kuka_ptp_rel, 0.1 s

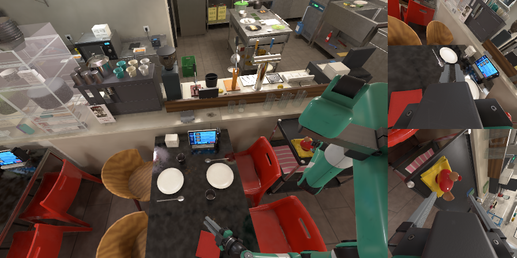R joints 102 -20 118 4 -53 -97, -58 -534 1062, -9 -70 -71, -8 -70 71, 80. L joints 26 -13 104 55 -51 -26, 388 217 1095, 86 -29 -43, 1 -82 57, 13. Torso joints 534. Base. Camera 322 344 2026, 34 -52 -78, -88 -47 -7

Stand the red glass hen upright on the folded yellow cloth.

R: PTP_REL {A1 0.26, A2 -0.16, A3 -0.12, A4 0.47, A5 0.58, A6 -0.31}
